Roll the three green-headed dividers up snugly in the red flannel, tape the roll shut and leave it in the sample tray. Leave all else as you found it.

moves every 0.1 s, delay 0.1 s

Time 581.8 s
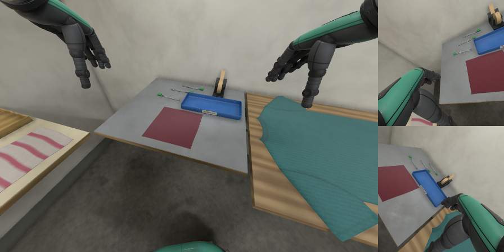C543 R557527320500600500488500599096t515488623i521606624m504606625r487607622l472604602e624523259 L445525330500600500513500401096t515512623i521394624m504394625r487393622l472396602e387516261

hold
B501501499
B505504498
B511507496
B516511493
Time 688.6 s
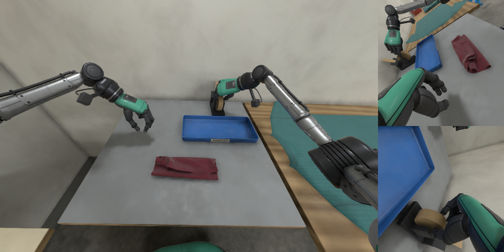C543 R544581393501582557400500502012t515527625i516565625m506543574r490540566l479539559e591557290 L456581340501600491401500488014t515468624i523439625m506438625r490460566l478461559e395536271

Rt500502500i500499500
Rt501515496i501488496m500500498r500500499l500500499
Rt503527490i504476490m500500497r500500497l500500497
Rt504535485i506468484m500500497
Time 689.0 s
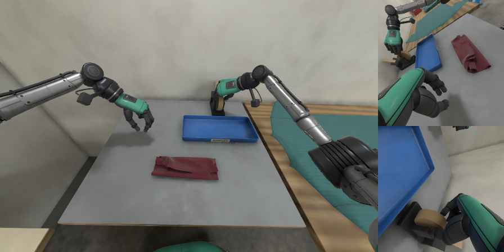C543 R544581393501582557400500502009t515529624i515563625m506544573r490540565l479539558e591557290 L456581340501600491401500488014t515468624i523439625m506438625r490460566l478461559e395536271

Rt504533486m500500497r500500497l501500498
Rt504533486i506468484m500500497r500500497l501501498
Rm500500497l501501498
Rm500500497r500500497l500500498
Rm500500497l500500498
Rm500500497r500501497l500500498
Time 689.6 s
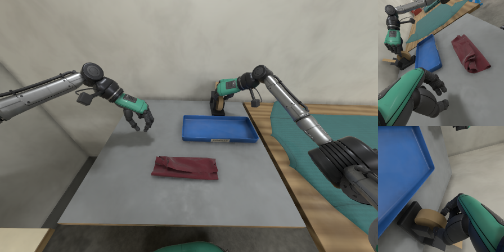C543 R544581393501582557400500502008t515530624i515562625m506544568r490540560l479540554e591557290 L456581340501600491401500488014t515468624i523439625m506438625r490460566l478461559e395536271

R500499498
R499499496m500500497l500501498
R499499494m500501498r499501499
R499499492
R499498490
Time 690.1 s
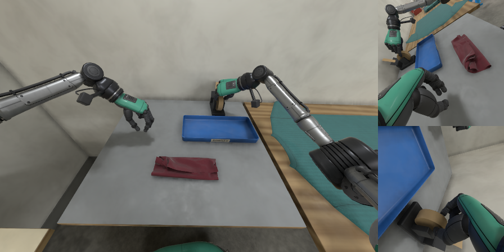C543 R544581392501582558400500502008t514530624i515562625m507544564r490541557l479541551e591557289 L456581340501600491401500488014t515468624i523439625m506438625r490460566l478461559e395536271

R499498489m500501499r500501499l500501500e509499495
R499499489
R499500489
R499498490
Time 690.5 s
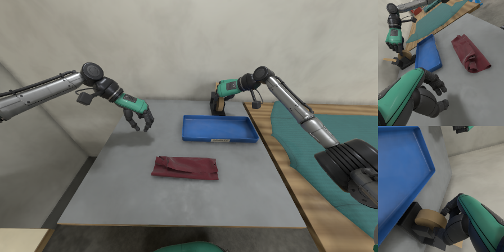C543 R544581390502582558400500502009t514530624i515562625m507545563r490542556l478542551e594557288 L456581340501600491401500488014t515468624i523439625m506438625r490460566l478461559e395536271

R499498490
R500498491
R500498493
hold
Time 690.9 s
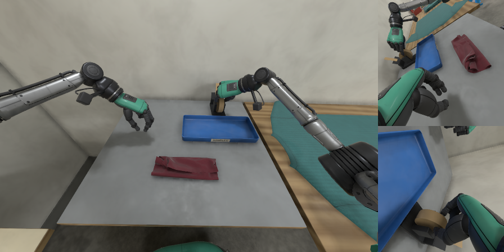C543 R544581388501582558400500502009t514530624i515562625m507546562r490542556l478542551e596558286 L456581340501600491401500488014t515468624i523439625m506438625r490460566l478461559e395536271

hold
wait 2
R500498494
R500497492
R499497490
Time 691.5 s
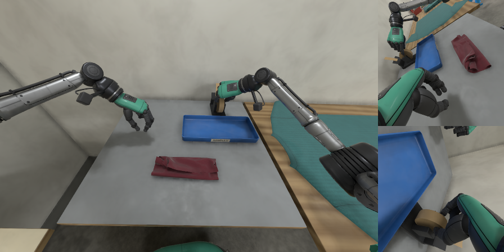C543 R544581387501582558400500502009t514530624i515562625m507546562r490542556l478542551e596558286 L456581340501600491401500488014t515468624i523439625m506438625r490460566l478461559e395536270

R499498490
hold
hold
hold
